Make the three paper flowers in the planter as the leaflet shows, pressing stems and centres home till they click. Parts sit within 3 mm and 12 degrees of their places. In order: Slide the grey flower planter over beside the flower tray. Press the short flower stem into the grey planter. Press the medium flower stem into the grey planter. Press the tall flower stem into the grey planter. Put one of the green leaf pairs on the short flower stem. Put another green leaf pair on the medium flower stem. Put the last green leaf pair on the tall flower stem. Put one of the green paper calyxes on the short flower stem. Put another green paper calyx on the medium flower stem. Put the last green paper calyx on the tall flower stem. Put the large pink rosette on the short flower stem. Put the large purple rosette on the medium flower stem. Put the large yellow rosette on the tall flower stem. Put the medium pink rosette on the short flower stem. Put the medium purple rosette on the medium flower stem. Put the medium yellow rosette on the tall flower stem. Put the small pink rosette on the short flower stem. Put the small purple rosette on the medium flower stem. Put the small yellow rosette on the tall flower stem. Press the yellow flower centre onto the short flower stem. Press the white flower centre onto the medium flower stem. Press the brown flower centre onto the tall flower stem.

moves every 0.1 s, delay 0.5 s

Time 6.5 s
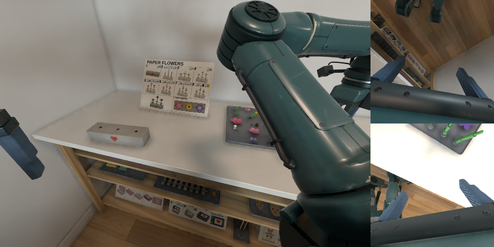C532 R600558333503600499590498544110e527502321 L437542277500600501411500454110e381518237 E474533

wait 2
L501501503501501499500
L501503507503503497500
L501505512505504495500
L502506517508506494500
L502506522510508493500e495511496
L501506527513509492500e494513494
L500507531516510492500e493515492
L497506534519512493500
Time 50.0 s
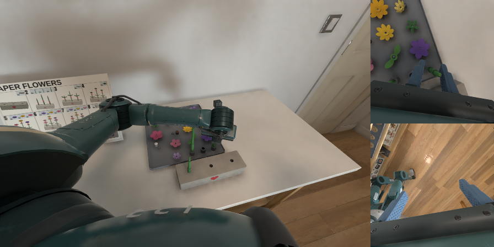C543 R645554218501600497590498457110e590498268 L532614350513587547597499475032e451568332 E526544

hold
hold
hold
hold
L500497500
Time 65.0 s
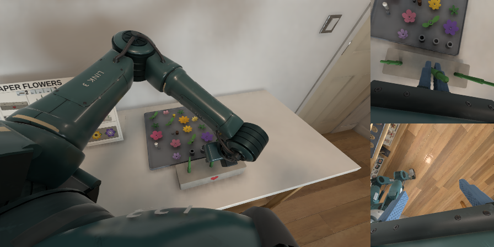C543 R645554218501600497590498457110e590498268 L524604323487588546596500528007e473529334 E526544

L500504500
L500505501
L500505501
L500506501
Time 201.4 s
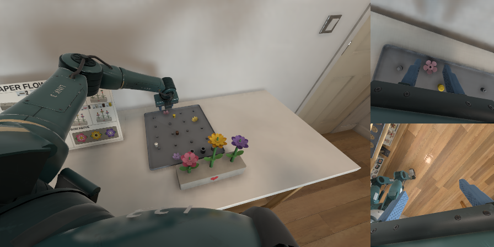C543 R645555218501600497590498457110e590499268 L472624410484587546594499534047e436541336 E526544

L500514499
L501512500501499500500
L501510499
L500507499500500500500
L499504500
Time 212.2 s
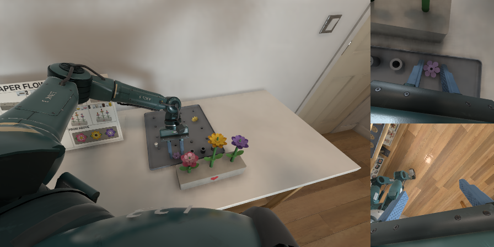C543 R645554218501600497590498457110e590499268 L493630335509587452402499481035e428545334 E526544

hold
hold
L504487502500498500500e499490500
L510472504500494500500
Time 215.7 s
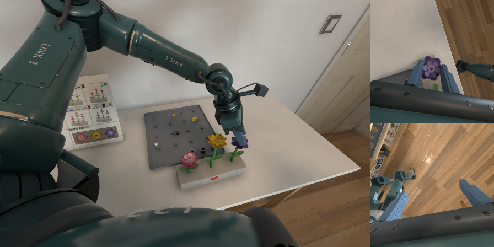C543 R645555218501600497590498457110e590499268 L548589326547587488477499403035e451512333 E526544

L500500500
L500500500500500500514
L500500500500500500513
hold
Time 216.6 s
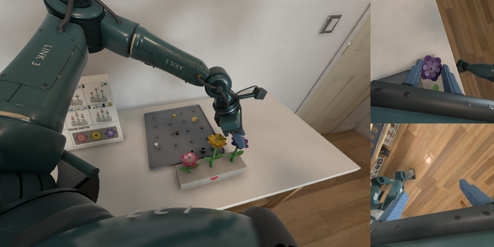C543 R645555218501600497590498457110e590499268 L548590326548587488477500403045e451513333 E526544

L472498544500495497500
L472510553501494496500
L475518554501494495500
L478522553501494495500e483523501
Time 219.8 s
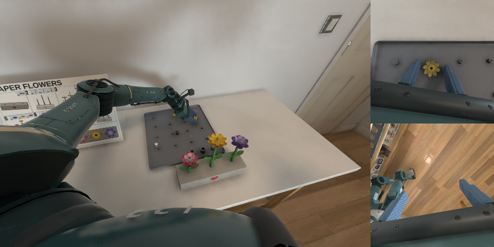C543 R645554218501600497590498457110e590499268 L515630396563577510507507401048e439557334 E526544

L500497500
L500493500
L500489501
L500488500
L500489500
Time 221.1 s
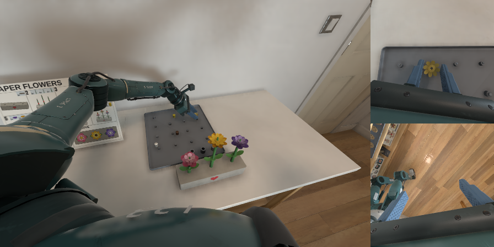C543 R645554218501600497590498457110e590499268 L515623396563577511507508401035e437552335 E526544

L506465459497496507500
L506467456497496507500e493459494
L507468454496496507500e492471493
L506469454496496507500e496477494
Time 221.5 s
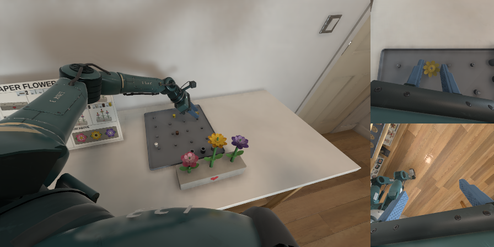C543 R645555218501600497590498457110e590499268 L517615389560579511509507401035e432542335 E526544

L507469454496496507500e501474494
L508470453496496507500
L508471452496496508500
L508471451496496508500
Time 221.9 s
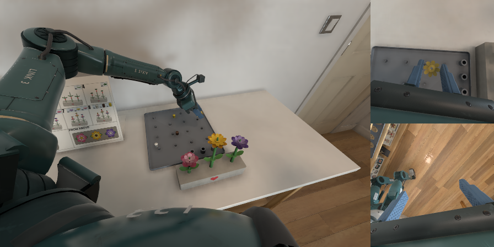C543 R645555218500600497590498457110e590499268 L519602373552584512514505401035e429527333 E526544

L507472451496495507500
L507475452496496506500
L506480455497497505500e517475491
L505487461497497505500e517479492
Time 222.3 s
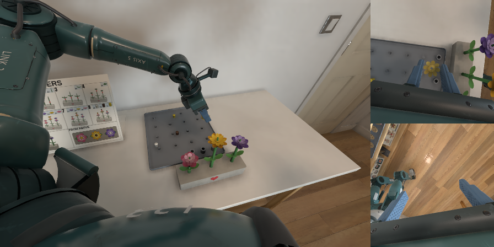C543 R645555218501600497590498457110e590499268 L522589352542590510521501402035e429516330 E526544

L504498474e513489496
L503507487
L501506496
L500502499
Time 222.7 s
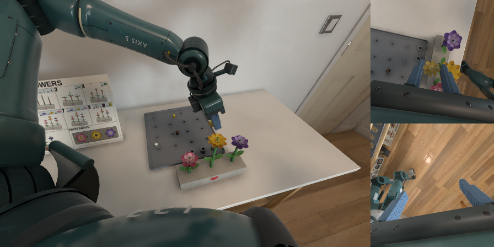C543 R645555218501600497590498457110e590499268 L525577331533594508527499404035e434504327 E526544

hold
hold
L500501500
L501502500
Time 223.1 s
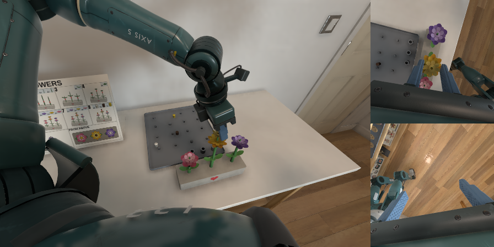C543 R645555218501600497590498457110e590499268 L527577322529595507529498404035e440498325 E526544

L501504500500501500500
L501505500
L500505500
L500506500
L500506500
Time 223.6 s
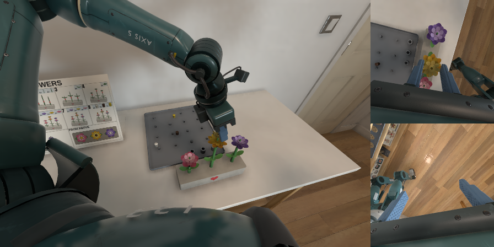C543 R645555218501600497590498457110e590499268 L527577321530595506529497404035e440498325 E526544

L500506500
L500505500
L500503500
hold
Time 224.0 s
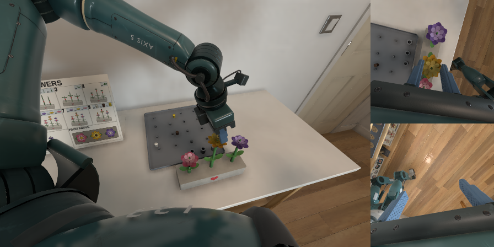C543 R645555218501600497590498457110e590499268 L527579321530595506528497404035e441499325 E526544

hold
L500500500500500500514
L500500500500500500512
hold
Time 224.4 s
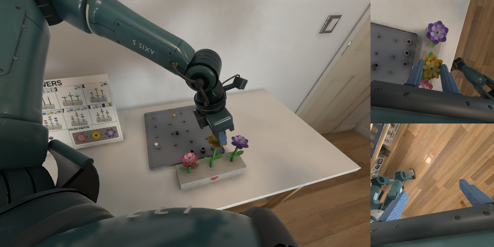C543 R645555218501600497590498457110e590499268 L527582321530595506528497404035e441500326 E526544

hold
L498498501
L493489506
L486484514
L479491530501500498500
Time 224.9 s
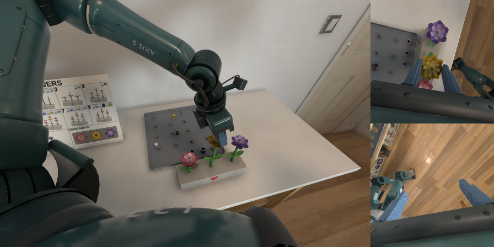C543 R645555218501600497590498457110e590499268 L527582321530595506528497404047e441500326 E526544

L475502543501501497479e465518499
L475512548501501497500e468527502
L476518548501501497500e472534504
L477522548501502497500
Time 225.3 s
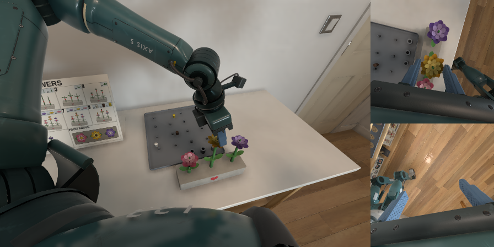C543 R645555218500600497590498457110e590499268 L525580322530595506528497404047e439500326 E526544

L478523548502502497500
L480524547502501497500
L480525546502501497500
L480526547502501497500
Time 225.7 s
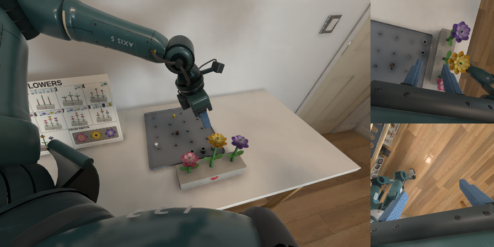C543 R645555218501600497590498457110e590499268 L516579339533594507527497404037e425507325 E526544

L480526547502501496500
L480527546501501496500
L481529545501501497500
L482531545502502497500
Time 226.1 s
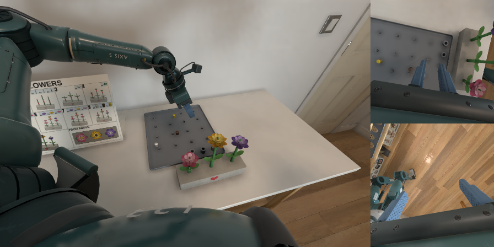C543 R645555218501600497590498457110e590499268 L506589360538592507525498403026e417520327 E526544

L483532542502502497500
L486530535502501497500
L490527527
L494522517501500499500
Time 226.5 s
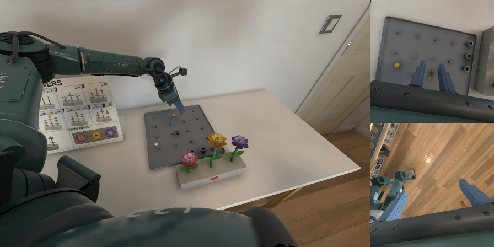C543 R645555218501600497590498457110e590499268 L497601380543590508523498403026e417530329 E526544

L498517508
hold
L501502500
hold
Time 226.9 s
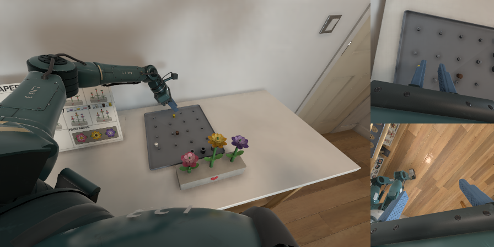C543 R645555218501600497590498457110e590499268 L489615398547588509521499402026e424541332 E526544

hold
L500505500
L500510500
L500513500
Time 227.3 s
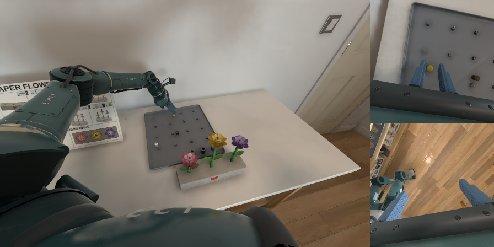C543 R645555218501600497590498457110e590499268 L487622402548587509520499402026e429547333 E526544

L500512501
L500510500
L500507500
L500505500
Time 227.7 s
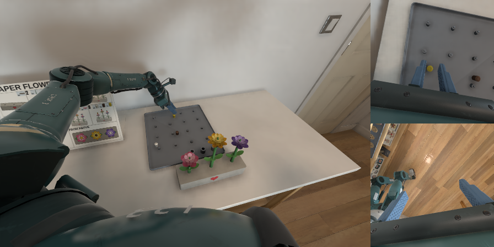C543 R645555218501600497590498457110e590499268 L487623402548587510521500402026e429548333 E526544

hold
L500501501
L500500500500500500482
L500500500
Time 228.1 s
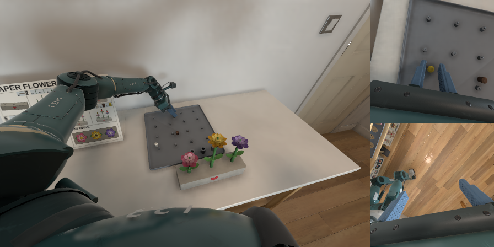C543 R645555218501600497590498457110e590499268 L487628403548587509521499402026e431551334 E526544

hold
hold
hold
hold
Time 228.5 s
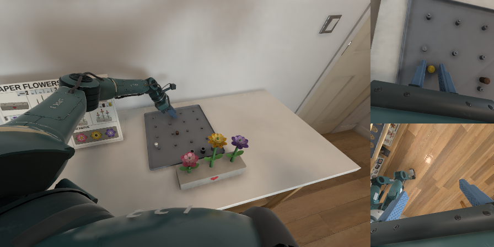C543 R645555218501600497590498457110e590499268 L487629403548587510520500402026e432552334 E526544

hold
hold
hold
L500497500500500500504
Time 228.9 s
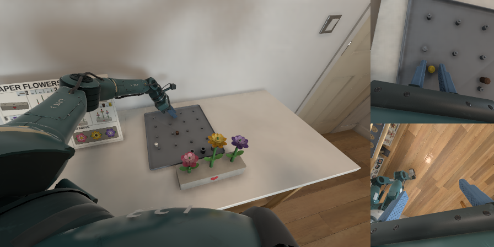C543 R645555218501600497590498457110e590499268 L487629403548587509520499402023e432552334 E526544

L500493500
L500490500e497490500
L500488499
L500488500
L500491500
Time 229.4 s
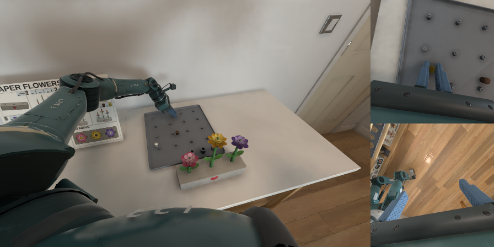C543 R645555218501600497590498457110e590499268 L487629403548587509520499402014e432552334 E526544

L501495500
L500498500
hold
hold
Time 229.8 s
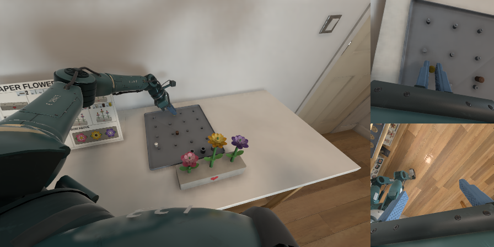C543 R645555218501600497590498457110e590499268 L487625403548587510520500402014e430549334 E526544

L502491491500502500500
L505481479500504500500
L507474465500508500500
L509473454500511500500
L510474449499513500500
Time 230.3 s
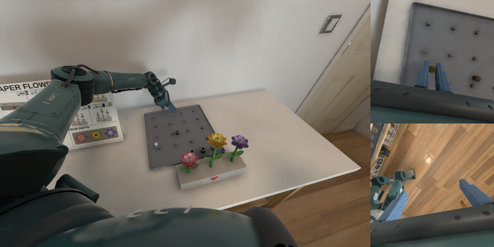C543 R645555218501600497590498457110e590499268 L487623403548587509520499402014e430547334 E526544

L511476446499514500500
L512477444499514500500
L512478444499514500500e485487490
L513479444499514500500
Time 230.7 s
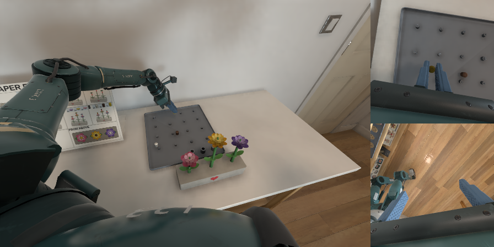C543 R645555218501600497590498457110e590499268 L489616394548587507514500401014e422541331 E526544

L513480444499514500500
L512481444499514500500
L512482444500514500500
L513484443500514500500
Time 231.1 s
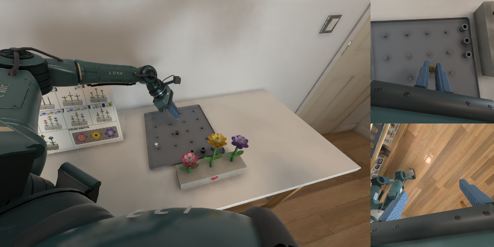C543 R645555218501600497590498457110e590499268 L494605371549587497495500400014e411535326 E526544

L512486443499514500500e503492501
L511491449499512500500e505491503
L510497456499509500500e508494505
L506505471499505500500e506498504
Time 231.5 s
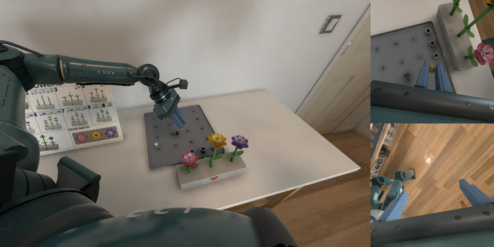C543 R645555218501600497590498457110e590499268 L500596346547587487474500403014e407531322 E526544

L503510486
L501507495500501500500
hold
hold
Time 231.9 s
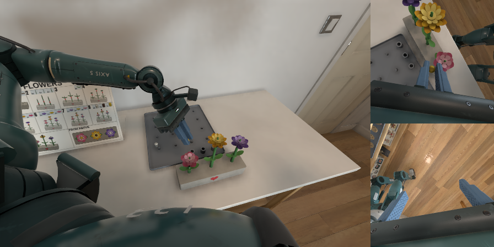C543 R645555218501600497590498457110e590499268 L505590323544587478456500410014e408528322 E526544

hold
hold
L500502501
L500503501
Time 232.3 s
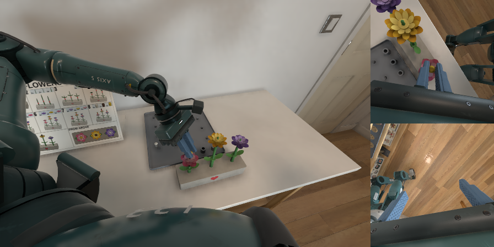C543 R645554218501600497590498457110e590498268 L507592314542587476452499413014e410527324 E526544

L499505501
L499506500
L500505500
L500504500
hold
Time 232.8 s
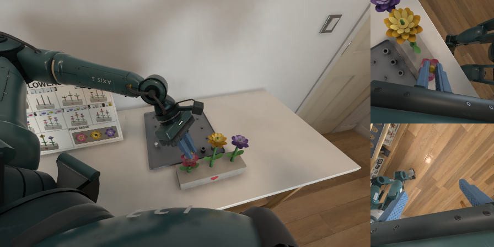C543 R645554218501600497590498457110e590498268 L507593314542587476451499413014e410527324 E526544

hold
hold
L500501500
L500503500
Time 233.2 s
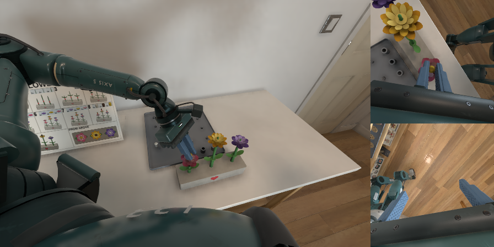C543 R645554218501600497590498457110e590498268 L507595314542587476451499413014e410528324 E526544

L500504500
L500505500
L500505500500500500500
hold
L500503500
L500502500
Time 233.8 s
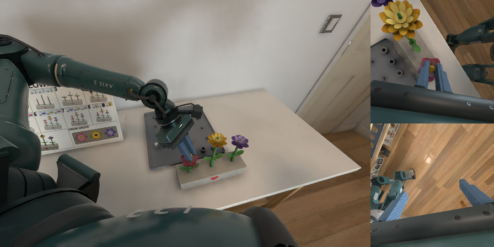C543 R645554218501600497590498457110e590498268 L507596314542587476451499413014e410529324 E526544

hold
hold
L500500500
hold
hold
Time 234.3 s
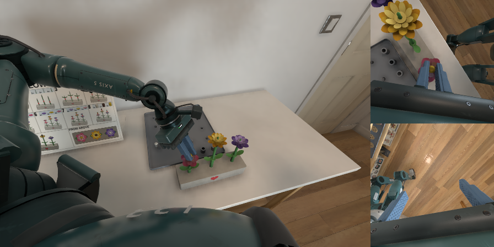C543 R645554218501600497590498457110e590499268 L507596314543587476451500413014e410529324 E526544

hold
L500500500500500500514
L500500500500500500512
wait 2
L496499504
L487497512
L476499523
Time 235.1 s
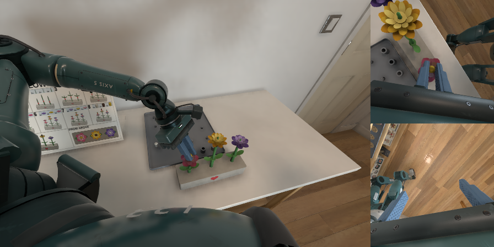C543 R645554218501600497590498457110e590498268 L507596314543587476451500413021e410529324 E526544

L466508532500501500500
L461517538500502500500
L461523541500503500500
L462526540500503500500
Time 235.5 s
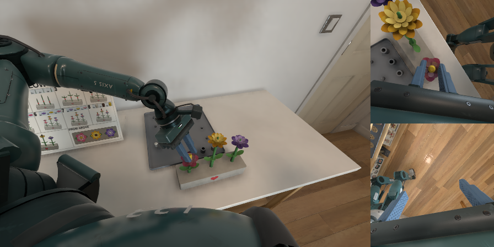C543 R645554218501600497590498457110e590498268 L506595315542587476451500413026e407529323 E526544

L463528539500503501500e498505498
L466530536500503501500e504504504
L472530531e506504506
L479529522501501500500e506507507
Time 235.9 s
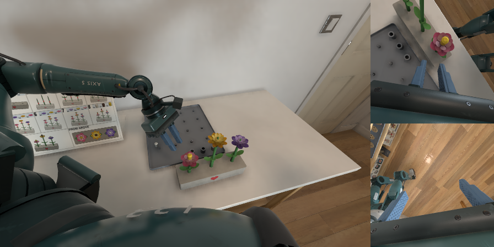C543 R645554218501600497590498457110e590498268 L493599328543587475450500413026e400534317 E526544

L488524512501501500500
L495517505
L499508502
hold
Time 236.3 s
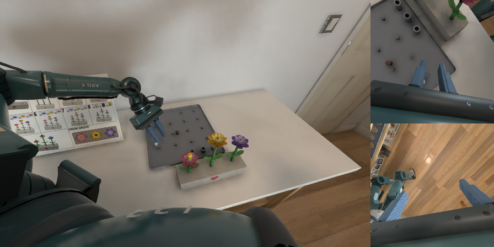C543 R645554218501600497590498457110e590498268 L477611345541587473446499416026e398537315 E526544

hold
L500505500
L499511500
L499513501
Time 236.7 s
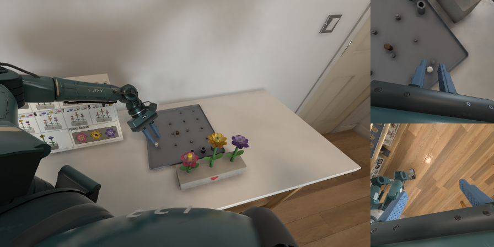C543 R645554218501600497590498457110e590498268 L471621351541587472445499416026e401539318 E526544

L500512501500500501500
L500510500
L500508499
L500505500
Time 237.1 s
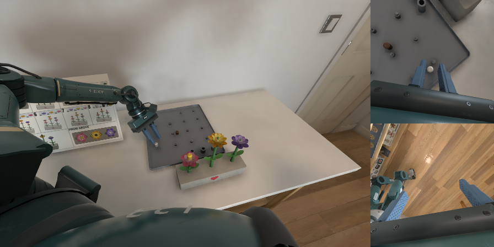C543 R645554218501600497590498457110e590498268 L470623351541587473445500416026e401540318 E526544

L500503500
L500501500
hold
L500500500500500500483
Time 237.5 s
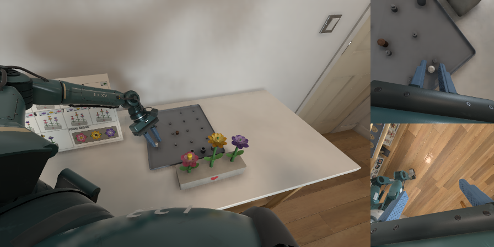C543 R645554218501600497590498457110e590498268 L470628351540587473445499417026e403541319 E526544

hold
hold
hold
hold
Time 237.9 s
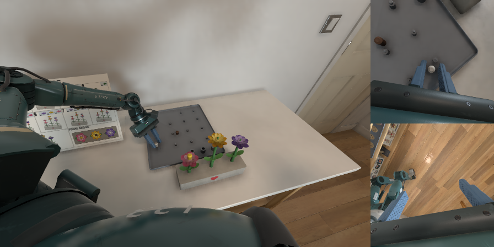C543 R645554218501600497590498457110e590498268 L470629351540587473445499416026e403542320 E526544

hold
L500499500500500500495
L500496500
L500493500
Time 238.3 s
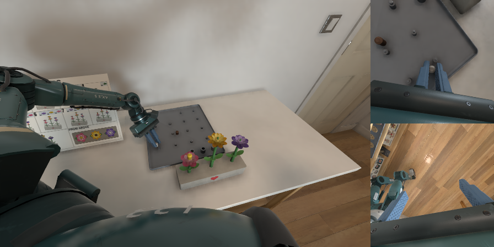C543 R645554218501600497590498457110e590498268 L470629351540587473445499416014e403542320 E526544

L500490500
L500488500
L500489500
L500491500
L501494501
hold
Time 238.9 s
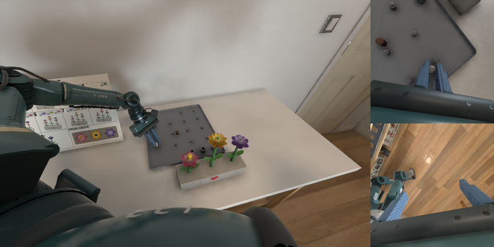C543 R645554218501600497590498457110e590498268 L470628351540587473445499416014e402541319 E526544

L500500500
hold
L500498500
L504486499
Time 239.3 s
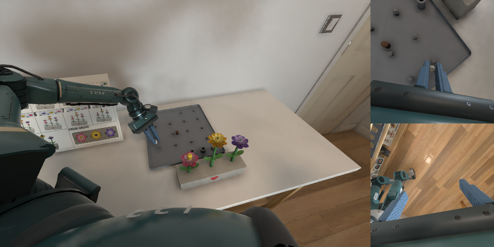C543 R645554218501600497590498457110e590498268 L470623351540587473445499416014e401540318 E526544

L509471497500499500500
L520460493
L530455489500499500500e502485501
L538457487e509483507
L543461486499499500500e514485511
